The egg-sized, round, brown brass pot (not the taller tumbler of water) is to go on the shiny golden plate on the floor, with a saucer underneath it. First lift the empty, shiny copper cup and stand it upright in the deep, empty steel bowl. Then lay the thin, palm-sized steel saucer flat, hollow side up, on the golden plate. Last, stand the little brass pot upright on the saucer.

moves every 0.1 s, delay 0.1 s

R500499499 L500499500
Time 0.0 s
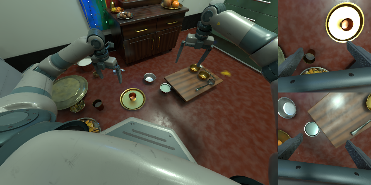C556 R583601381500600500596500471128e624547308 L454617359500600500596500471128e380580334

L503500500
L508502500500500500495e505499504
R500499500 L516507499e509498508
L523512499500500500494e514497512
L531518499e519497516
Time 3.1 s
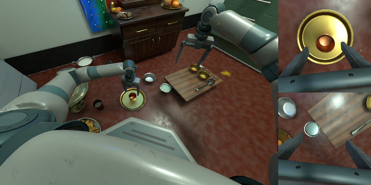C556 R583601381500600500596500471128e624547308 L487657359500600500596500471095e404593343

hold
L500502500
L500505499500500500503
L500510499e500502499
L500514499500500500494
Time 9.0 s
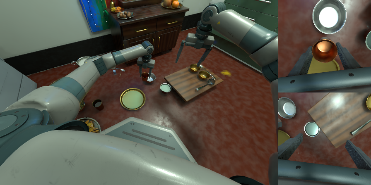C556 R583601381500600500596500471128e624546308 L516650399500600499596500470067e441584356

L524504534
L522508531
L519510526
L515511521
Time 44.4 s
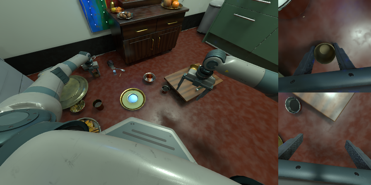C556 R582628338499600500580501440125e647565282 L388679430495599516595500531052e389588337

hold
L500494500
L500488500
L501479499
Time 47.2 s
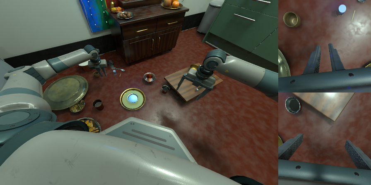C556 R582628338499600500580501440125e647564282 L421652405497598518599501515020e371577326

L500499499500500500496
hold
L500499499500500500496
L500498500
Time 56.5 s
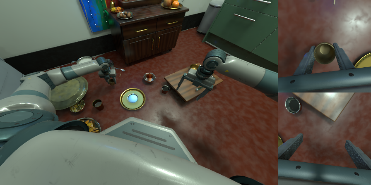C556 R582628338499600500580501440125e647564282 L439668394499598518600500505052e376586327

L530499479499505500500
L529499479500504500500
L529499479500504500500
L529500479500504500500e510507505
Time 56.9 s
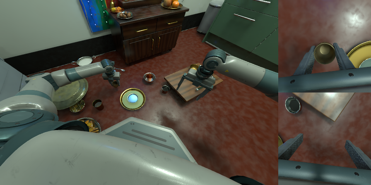C556 R582628338499600500580501440125e647564282 L449668388500598517600500499052e379589328

L529500479500505500500
L529500479500505500500
L530499479500505500500
L530500479500504500500
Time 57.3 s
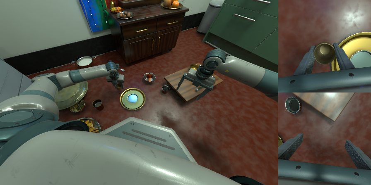C556 R582628338499600500580501440125e647564282 L458668381501598517600500494052e382591330

L530500480500504500500
L530500480500504499500
L529501480500505500500
L529501479500505500500
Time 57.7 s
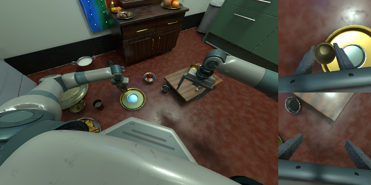C556 R582628338499600500580501440125e647564282 L467668374501598518599500490052e387595332

L529502479500504500500
L529501479500504500500
L529501480500504500500e520510507
L528501480500504500500
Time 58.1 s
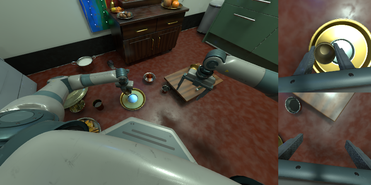C556 R582628338499600500580501440125e647564282 L477669368502598517599500485052e393599333

L527500482500504500500
L523500483
L519500487500503500500
L514501490
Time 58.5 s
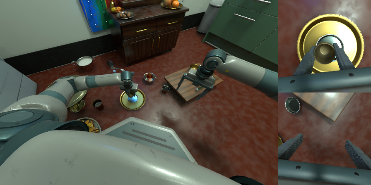C556 R582627338499600500580501440125e647564282 L485669362503598517598501481052e399602335

L509501493
L505500496
hold
L501499499
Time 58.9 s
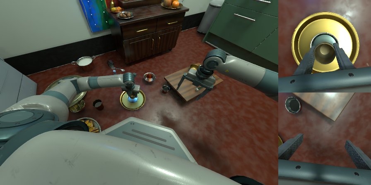C556 R582627338499600500580501440125e647564282 L488670360503598517598501480052e402604335

hold
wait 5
L499501501
L499503501
L499507502
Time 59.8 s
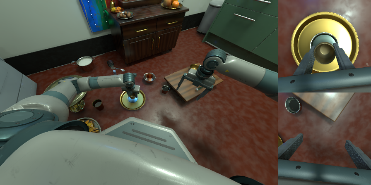C556 R582628338499600500580501440125e647564282 L488670360503598517598500479052e402604335

L499510502
L499511502
L499510502
L499507502
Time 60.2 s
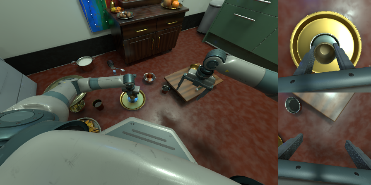C556 R582628338499600500580501440125e647564282 L488674360503598517598501480052e402605335

L499505502
hold
hold
hold
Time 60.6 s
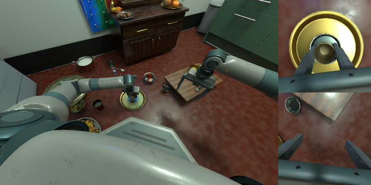C556 R582627338499600500580501440125e647564282 L487675361503598517598501479052e402606334

hold
L500500500
hold
L500502500
hold
L500502500
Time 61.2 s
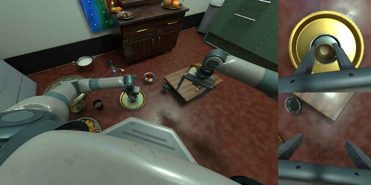C556 R582627338499600500580501440125e647564282 L487676361503598517598501480052e402606334

L500502499
L500502499
L500499500
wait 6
L500499499
hold
hold
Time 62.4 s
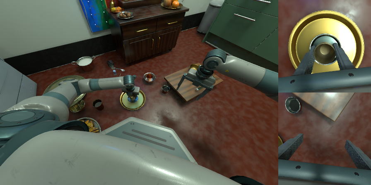C556 R582628338499600500580501440125e647564282 L487676361503598517598500480052e402606334

hold
L500499500
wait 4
L500499500500500500525
hold
hold
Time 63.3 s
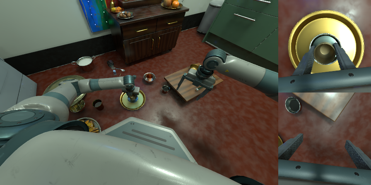C556 R582627338499600500580501440125e647564282 L487676361503598517598501480069e402606334

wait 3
L500495500
L500491500500500500503
L500482500
L499475499500500500505
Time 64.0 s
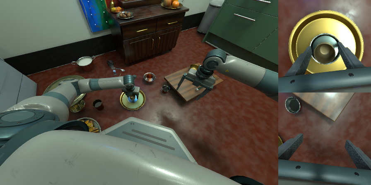C556 R582628338499600500580501440125e647564282 L487675361503598517598500479080e402606334

L499467498
L499461498500501500510
L497457498499501500500
L494455498498501500514
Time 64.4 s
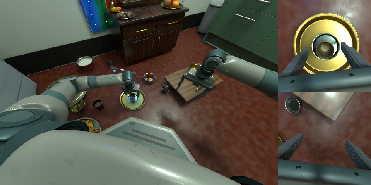C556 R582628338499600500580501440125e647564282 L487666360503598517598500479095e401603336

L490456498496501500500
L486457498495501501508
L482459498495501501500
L480461498495501501505e487475507
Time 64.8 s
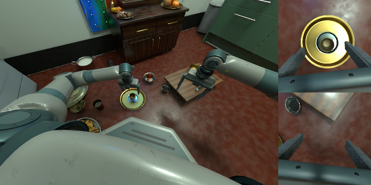C556 R582628338499600500580501440125e647564282 L484652360503599514598500478117e399596339

L477464498495501502500
L475466499495502502504
L471468499495503502500
L468470500495503501500
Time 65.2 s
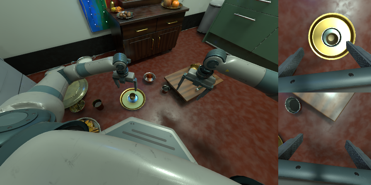C556 R582627338499600500580501440125e647564283 L478640359502600509597500477126e394588340

L466473500495503501500
L465476501495503501500
L468481501496503501500
L472485500497503501500
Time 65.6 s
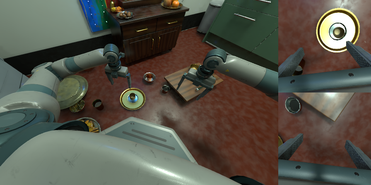C556 R582627338499600500580501440125e647564283 L467631359501600504596500473126e386581338

L479490500498502501500
L485493500498501501500
L491496500
hold
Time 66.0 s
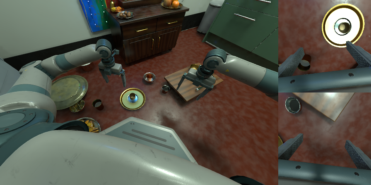C556 R582627338499600500580501440125e647564283 L460628360501600501596499471126e380577335

hold
hold
hold
hold
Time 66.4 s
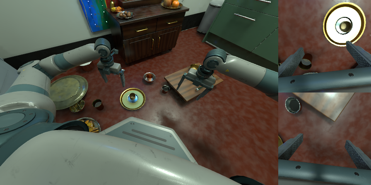C556 R582627338499600500580501440125e647564283 L458627360500600500596500471126e379576335

hold
hold
hold
hold
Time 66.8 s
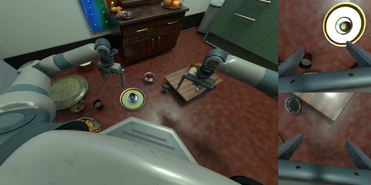C556 R582627338499600500580501440125e647564283 L458627360500600500596500471126e379576335

hold
hold
hold
hold
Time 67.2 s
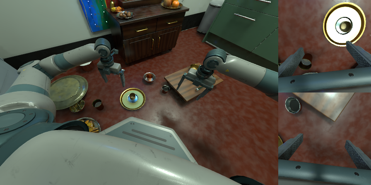C556 R582627338499600500580501440125e647564283 L458627360500600500596500471126e379576335

done
